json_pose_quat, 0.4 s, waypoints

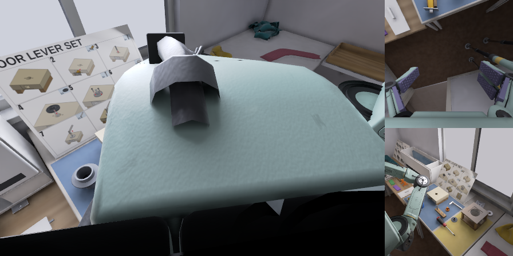R 273 427 232, 1 0 -100, -31 -95 -1, 120. Base. Camera 302 421 504, 44 -50 -75, -72 -69 4
{"arm": {"position": [0.273, 0.427, 0.232], "rotation": [0.002, -0.988, 0.156, -0.003], "gripper": 0.120}, "base": [0.000, 0.000, 0.000]}

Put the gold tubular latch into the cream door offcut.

{"arm": {"position": [0.330, 0.399, 0.200], "rotation": [0.095, -0.993, 0.061, -0.026], "gripper": 0.080}}
